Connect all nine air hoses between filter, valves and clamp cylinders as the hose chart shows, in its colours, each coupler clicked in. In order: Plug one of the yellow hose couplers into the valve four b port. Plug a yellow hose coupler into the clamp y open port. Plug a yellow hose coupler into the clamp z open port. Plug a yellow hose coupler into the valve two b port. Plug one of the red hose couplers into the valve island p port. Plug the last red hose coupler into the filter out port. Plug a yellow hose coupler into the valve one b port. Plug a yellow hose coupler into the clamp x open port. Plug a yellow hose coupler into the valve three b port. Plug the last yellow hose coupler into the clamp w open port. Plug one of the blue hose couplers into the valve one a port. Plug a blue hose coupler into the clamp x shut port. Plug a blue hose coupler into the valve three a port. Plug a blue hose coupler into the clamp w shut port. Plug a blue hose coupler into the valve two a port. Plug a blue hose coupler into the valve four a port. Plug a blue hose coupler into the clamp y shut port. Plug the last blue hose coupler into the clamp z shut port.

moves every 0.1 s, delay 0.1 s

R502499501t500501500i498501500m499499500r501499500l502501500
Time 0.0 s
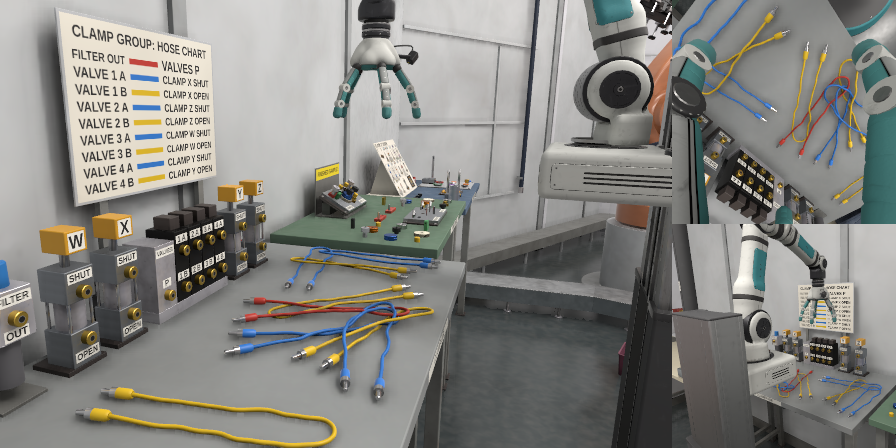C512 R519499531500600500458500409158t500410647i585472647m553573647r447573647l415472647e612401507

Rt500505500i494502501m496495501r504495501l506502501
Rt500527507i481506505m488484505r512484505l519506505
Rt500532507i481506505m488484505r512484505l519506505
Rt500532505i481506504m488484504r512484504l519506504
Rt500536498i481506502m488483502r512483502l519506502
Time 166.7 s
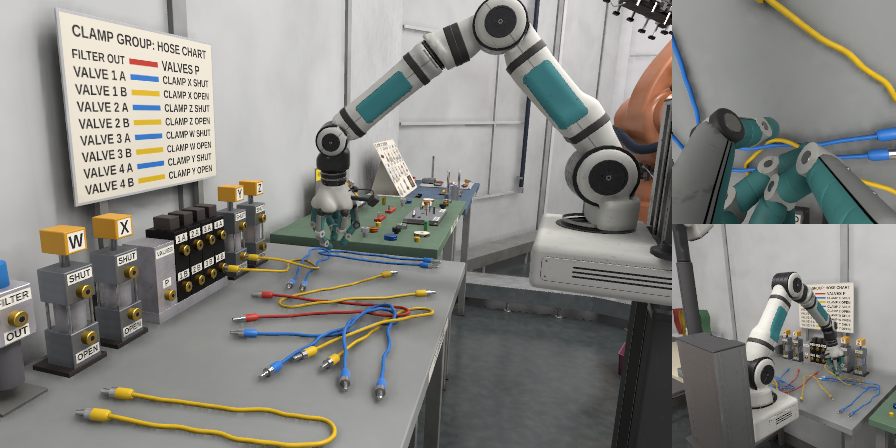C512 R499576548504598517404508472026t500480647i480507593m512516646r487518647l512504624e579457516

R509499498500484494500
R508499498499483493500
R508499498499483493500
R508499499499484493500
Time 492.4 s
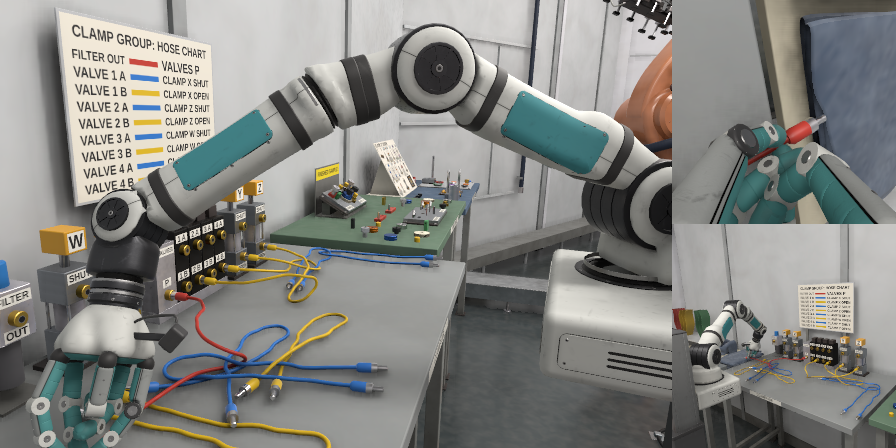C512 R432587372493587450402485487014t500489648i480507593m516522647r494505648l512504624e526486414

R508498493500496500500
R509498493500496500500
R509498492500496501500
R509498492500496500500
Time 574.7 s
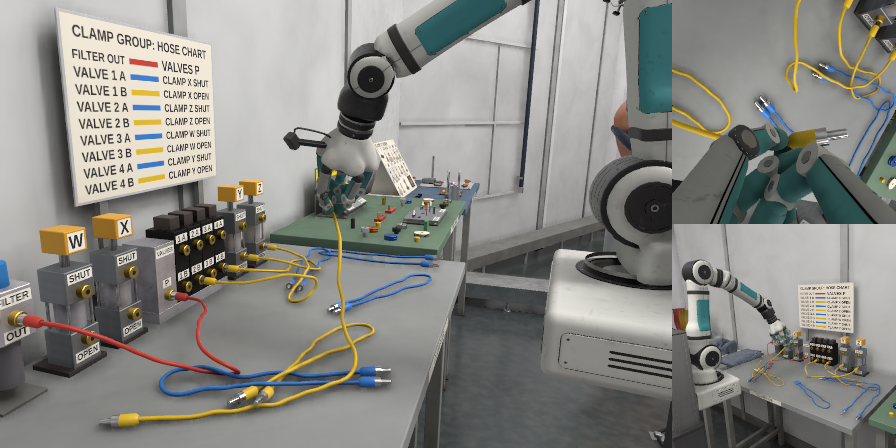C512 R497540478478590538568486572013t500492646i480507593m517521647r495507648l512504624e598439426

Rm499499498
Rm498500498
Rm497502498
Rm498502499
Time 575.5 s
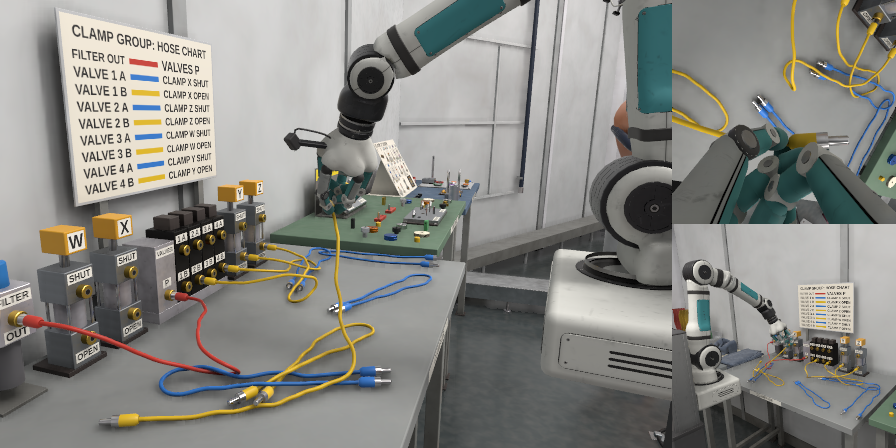C512 R497541478478590538568486572014t500492646i480507593m515523647r495507648l512504624e598439426

Rm501498500
Rm500498499
Rm500498498
Rm500498497
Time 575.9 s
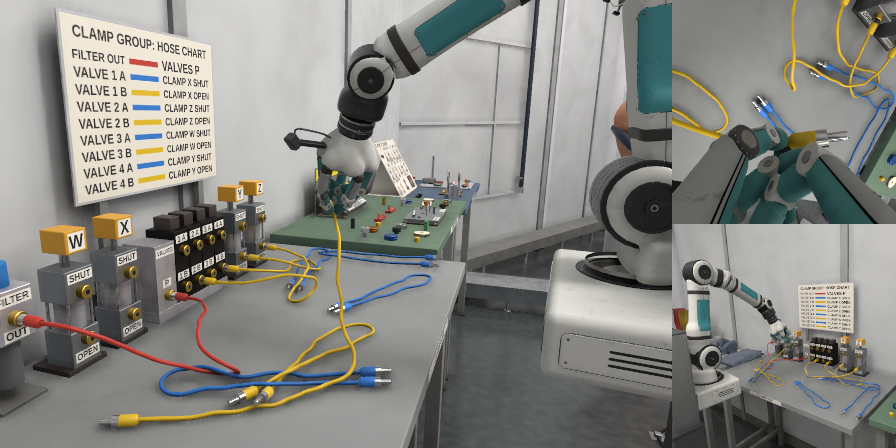C512 R497541478478590538568486572013t500492646i480507593m515521647r495507648l512504624e598439426

hold
hold
Rm501499501
Rm501500502
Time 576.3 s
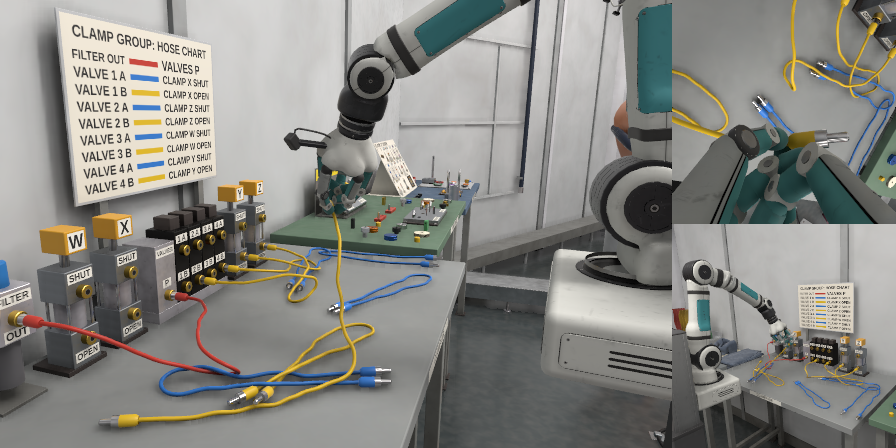C512 R497541478478590538568486572013t500492646i480507593m516521645r495507648l512504624e598439426

Rm500499503
Rm499500503
hold
Rm499500500
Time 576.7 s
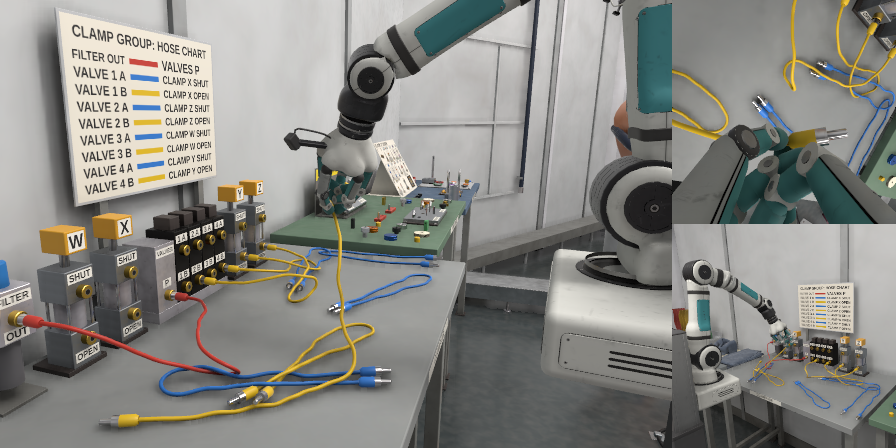C512 R497541478478590538568486572013t500492646i480507593m516522649r495507648l512504624e598439426

Rm499499498
Rm502502498
Rm504504498
Rm504503498
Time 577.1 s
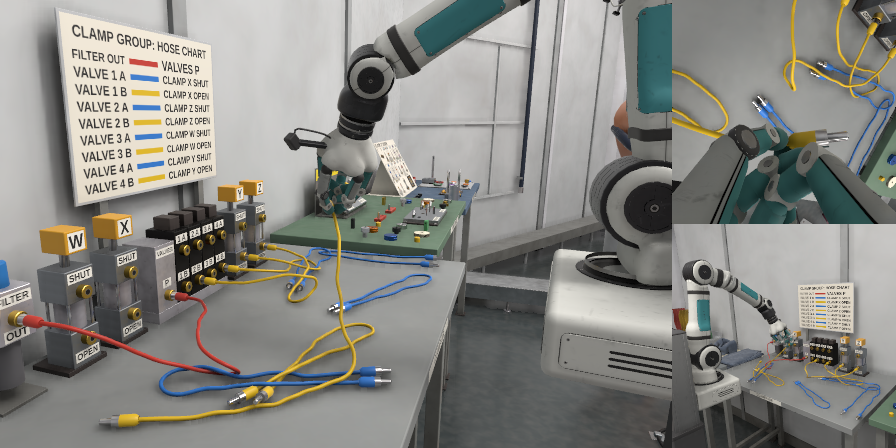C512 R497541478478590538568486572014t500492646i480507593m516523647r495507648l512504624e598439426

Rm502500498
Rm499498500
Rm498497501
Rm497497502
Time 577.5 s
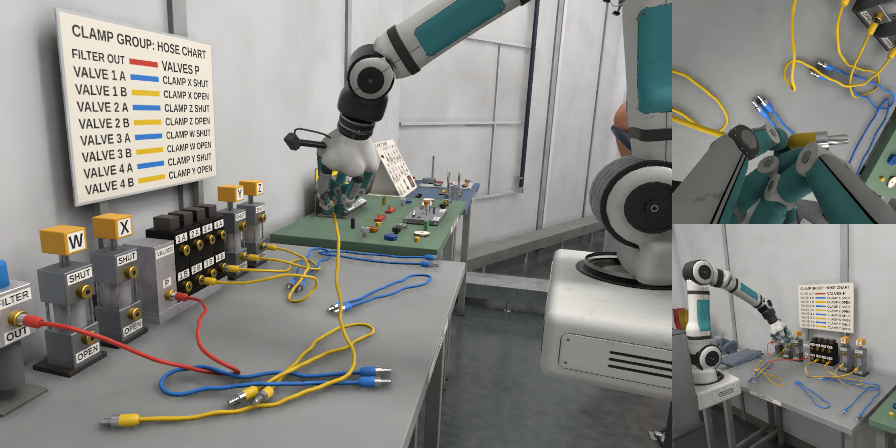C512 R497541478478590538568486572015t500492646i480507593m517524646r495507648l512504624e598439426

Rm496495501
Rm496494501
Rm496494499
Rm498496498
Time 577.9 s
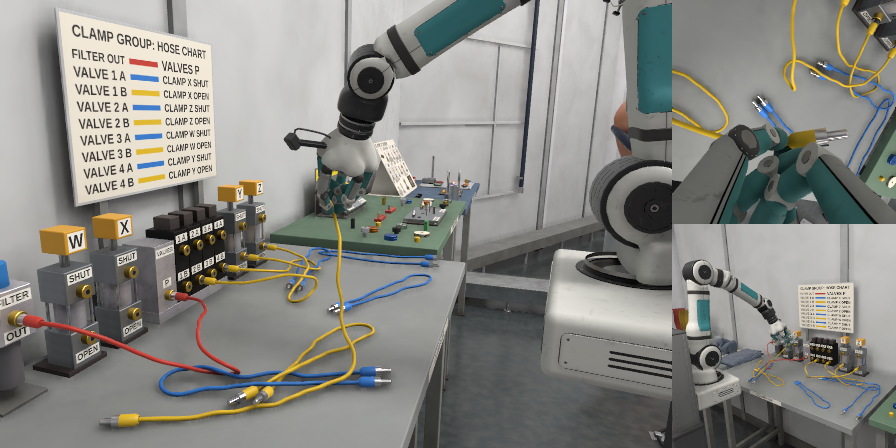C512 R497541478478590538568486572011t500492646i480507593m514519648r495507648l512504624e598439426

Rm501499497
Rm505505499
Rm506506499
Rm507507499
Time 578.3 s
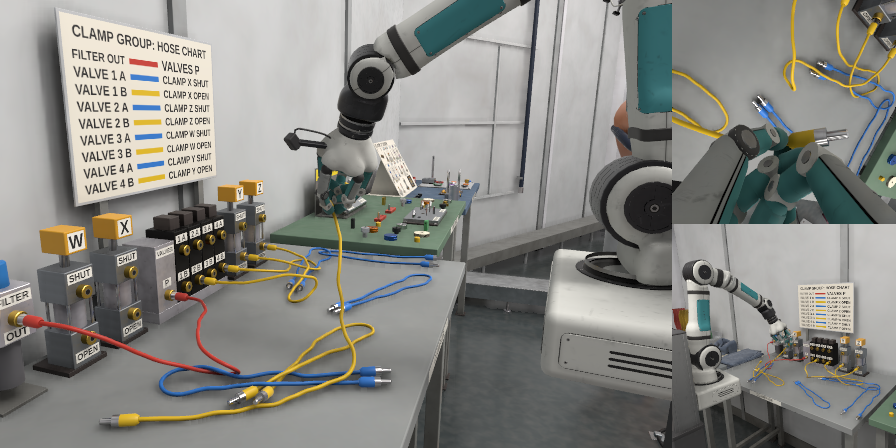C512 R497541478478590538568486572012t500492646i480507593m515521646r495507648l512504624e598439426

Rm506505500
Rm501501501
Rm497497502
hold
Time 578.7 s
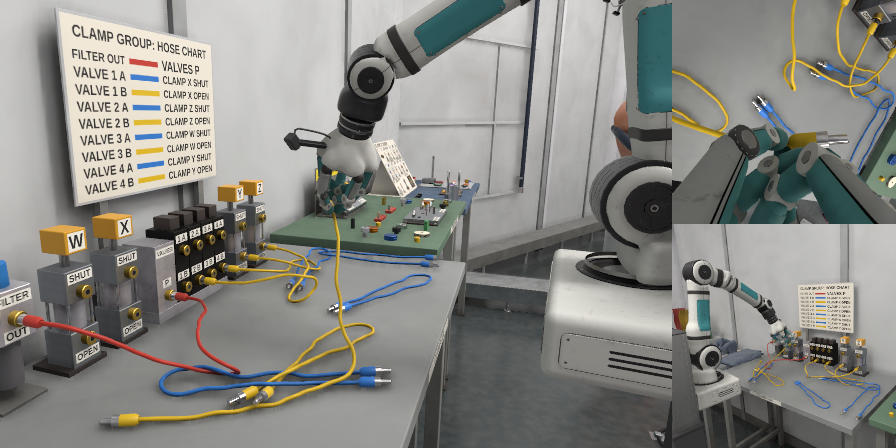C512 R497541478478590538568486572017t500492646i480507593m519525647r495507648l512504624e598439426

Rm496496500
Rm495494499
Rm494493498
Rm495493498
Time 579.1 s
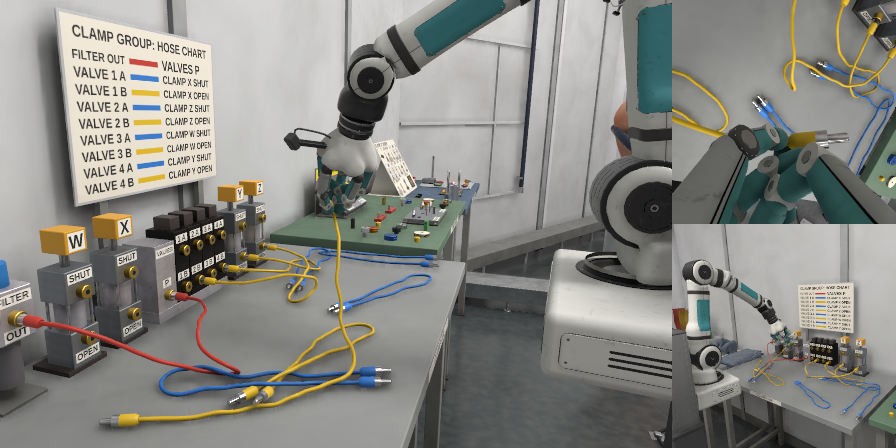C512 R497541478478590538568486572012t500492646i480507593m514520647r495507648l512504624e598439426

hold
Rm501499499
Rm505504500
R500501501m509507501
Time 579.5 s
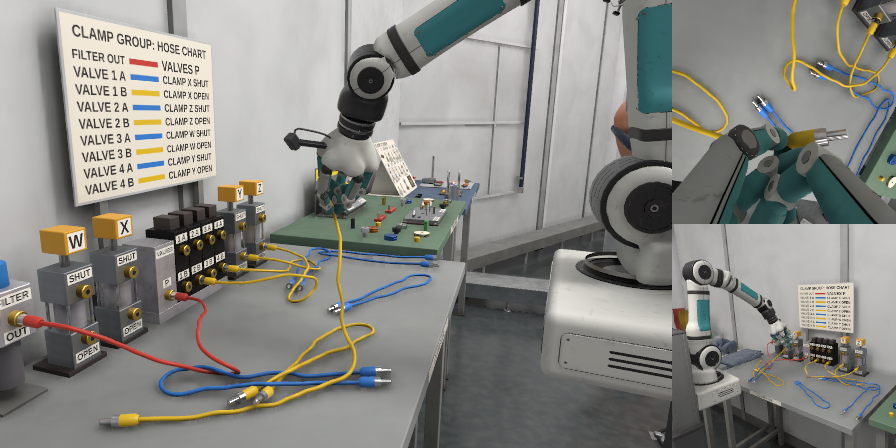C512 R497541478478590538568486572010t500492646i480507593m513518645r495507648l512504624e598439426

R497504501500499500500m509508501
R493508500500497500500m509508502
R490512500500495500500m502503502
R488515500499493500500m497498501
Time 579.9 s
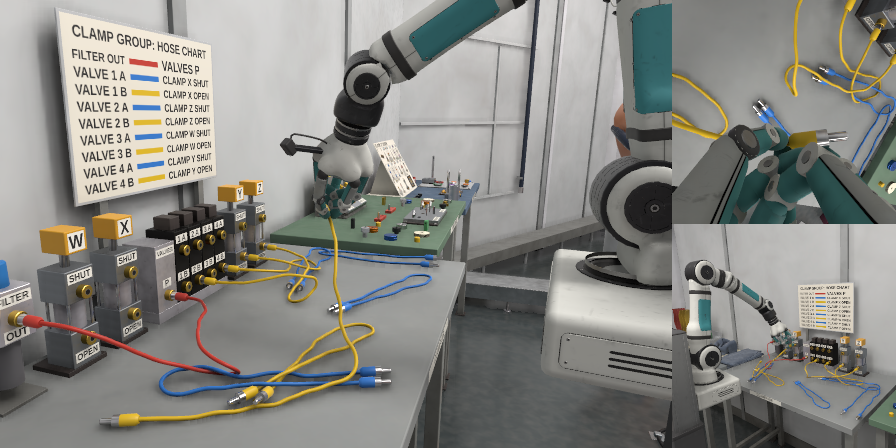C512 R494544478477590537565486575018t500492646i480507593m522527647r495507648l512504624e594440427

R486517500499493500500m494495500
R486518500500493500500m495495499
R486518500500493500500
R486517500499493501500m498497499
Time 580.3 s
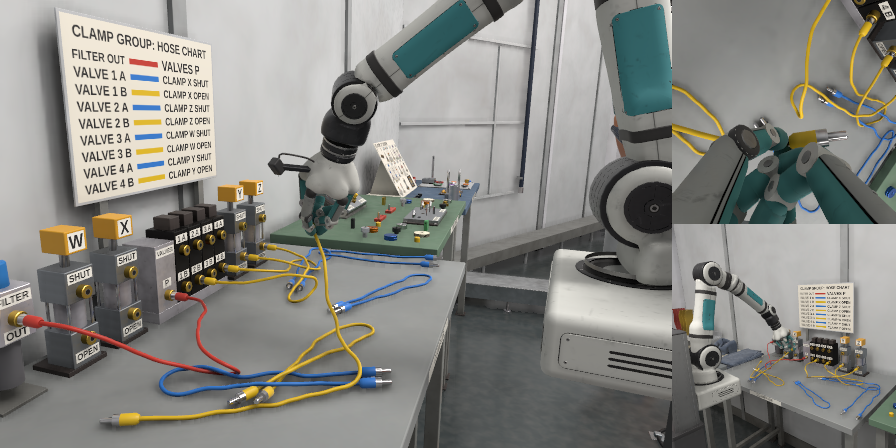C512 R487553478474590534556486581014t500492646i480507593m517523647r495507648l512504624e586441430

R486517501499492501500m497497498
R486517501500492500500m497496498
R485517501500493500500m497496498
R484516502500492500500m499497499
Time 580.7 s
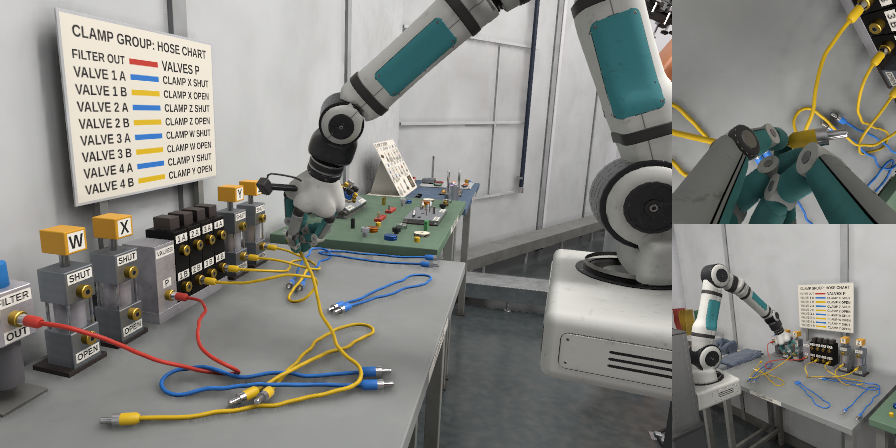C512 R480561478470591530547487587011t500492646i480507593m514520646r495507648l512504624e577444433

R485516503500491500500m501499500
R484515504499492500500m503501501
R484515504499492500500m505504502
R483515504500491500500m503504502
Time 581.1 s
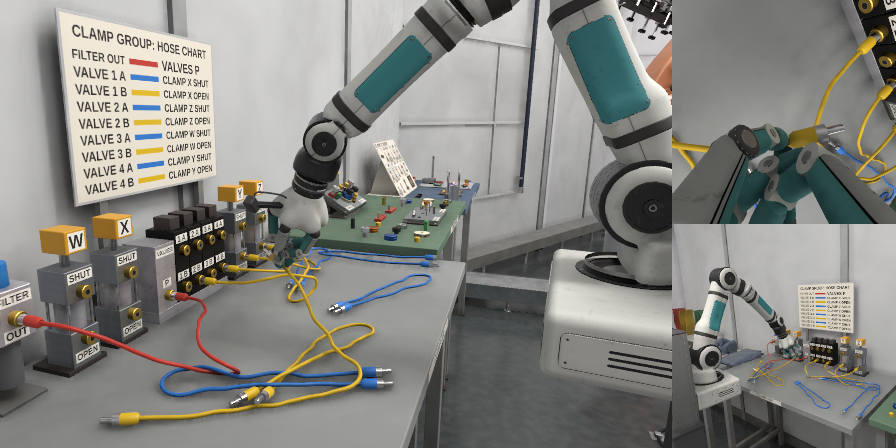C512 R472568479467591525535487593012t500492646i480507593m516520646r495507648l512504624e568448437

R483515504500491500500
R484515504500491500500m499500500
R483514504500491500500
R482512504499491501500
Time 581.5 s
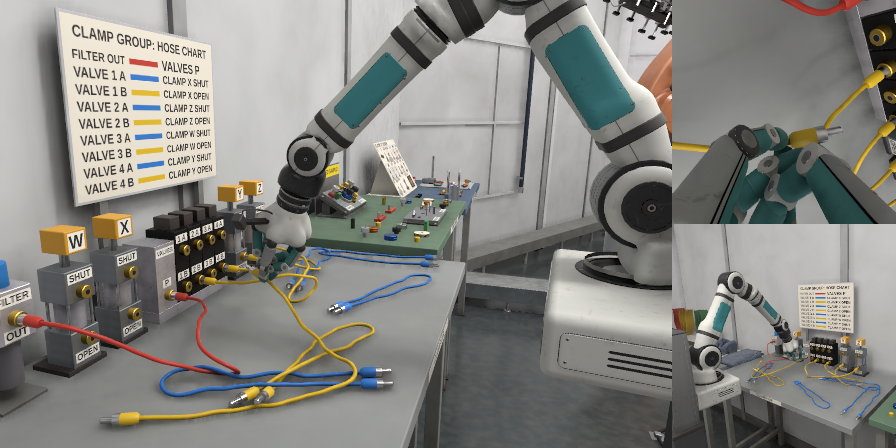C512 R464575480465591521522487597014t500492646i480507593m517523647r495507648l512504624e560453440

R482511504499491501500
R481509506500491500500m499499499
R480508506500491500500
R481507506500492500500
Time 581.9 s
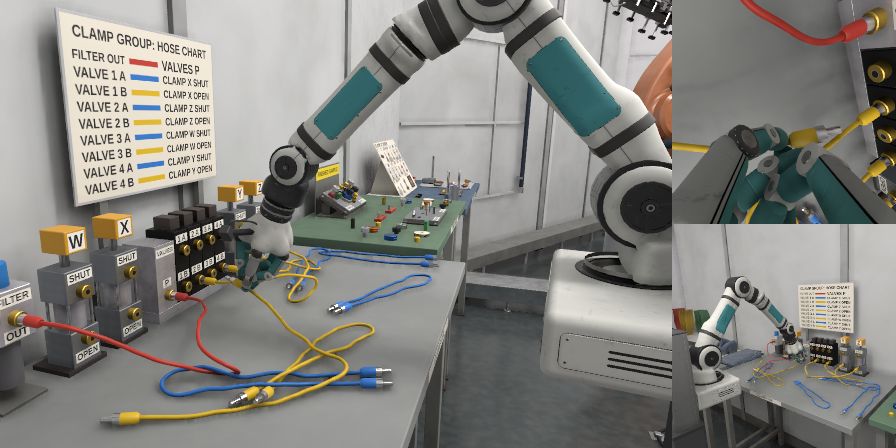C512 R455580482463592515508487599013t500492646i480507593m516522647r495507648l512504624e552459444

R483506506500493501500
R485504505500495501500
R487502504500497501500
R490501503
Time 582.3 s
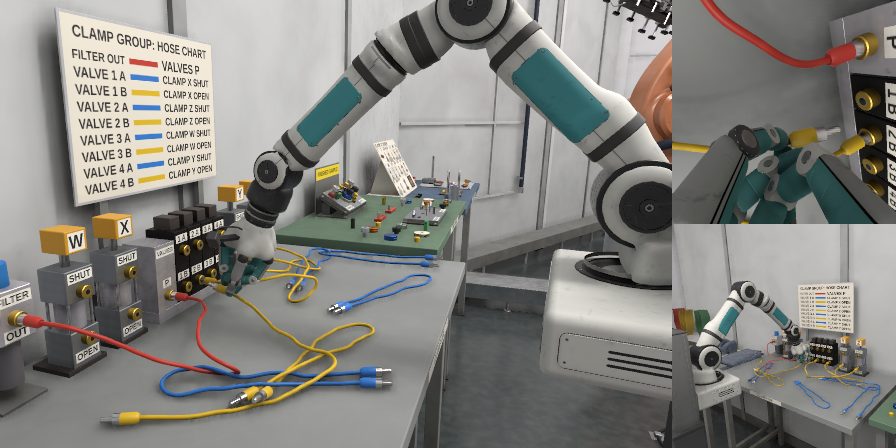C512 R447582484461591512501487599013t500492646i480507593m515522647r495507648l512504624e547464447

R494501503500499500500
R496499503
R499499502
R500499501
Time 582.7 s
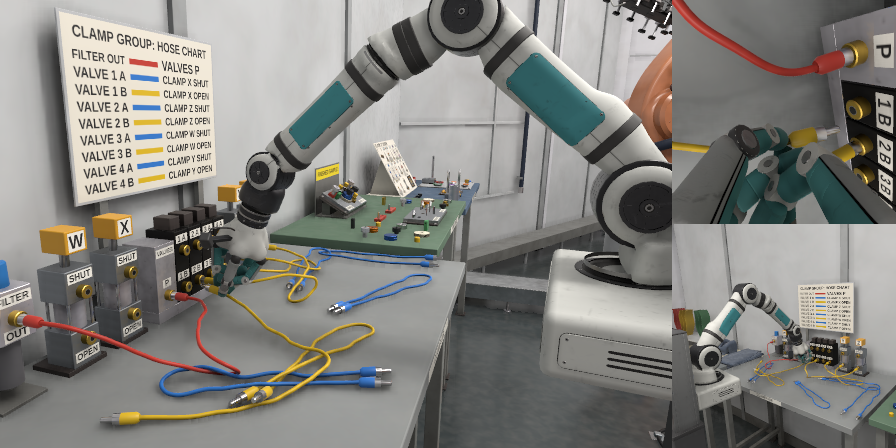C512 R445583485461591512500487599013t500492646i480507593m515522647r495507648l512504624e546465447

hold
hold
hold
R501499501499499499500
R499498501499497498500
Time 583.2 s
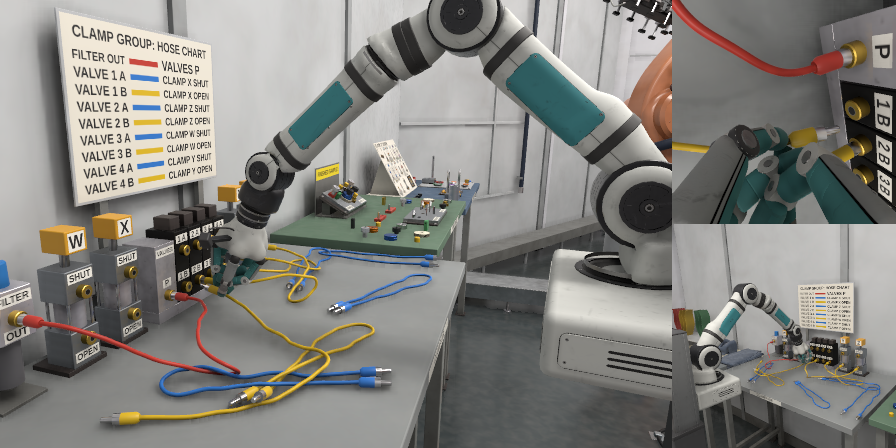C512 R445583485461591511499487599013t500492646i480507593m515522647r495507648l512504624e546466448

R498497501499496496500
R498497501498496495500
R497497501498495495500
R497497502498495495500
